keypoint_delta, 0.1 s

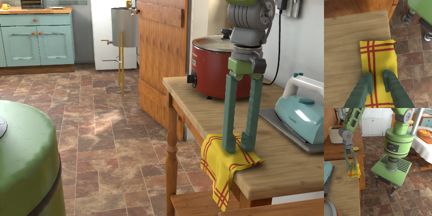R 195 385 750, 0 100 1, -98 1 -20, 23. Camera 1287, 0 36 93, 100 -1 0

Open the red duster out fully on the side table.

R499503500503500500494500498
